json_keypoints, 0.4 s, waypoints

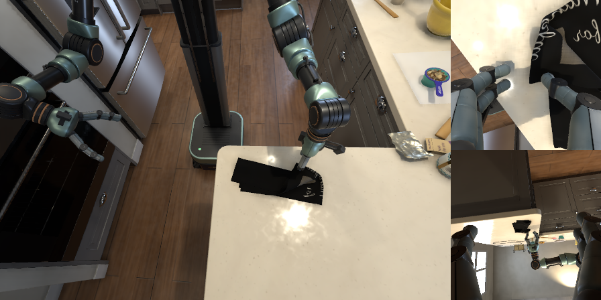R 546 -201 1075, 1 72 -69, -100 6 5, 126, tips 0 -75 145, 12 74 147, -12 74 147. L 555 433 950, 5 -1 -100, 89 -44 5, 41, tips 0 30 146, 12 -28 146, -12 -28 147. Camera 859 242 1586, -47 -11 -88, -6 99 -9
{"right": {"points": [544.2, -287.5, 1158.2, 618.4, -205.7, 1071.3, 472.7, -196.3, 1078.7], "thumb": [0.0, -74.8, 145.1], "index": [11.5, 73.7, 146.7], "middle": [-11.5, 73.7, 146.7]}, "left": {"points": [549.1, 433.4, 1069.7, 582.1, 419.2, 951.3, 527.8, 446.2, 948.5], "thumb": [0.0, 29.5, 146.0], "index": [11.5, -28.1, 146.3], "middle": [-11.5, -28.4, 146.8]}}

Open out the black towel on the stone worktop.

{"right": {"thumb": [0.0, -75.6, 145.0], "index": [11.5, 73.6, 146.8], "middle": [-11.5, 73.6, 146.8]}, "left": {"points": [548.1, 434.1, 1049.7, 581.0, 420.1, 931.3, 527.1, 446.8, 928.4], "thumb": [0.0, 29.5, 146.1], "index": [11.5, -28.2, 146.2], "middle": [-11.5, -27.7, 146.1]}}
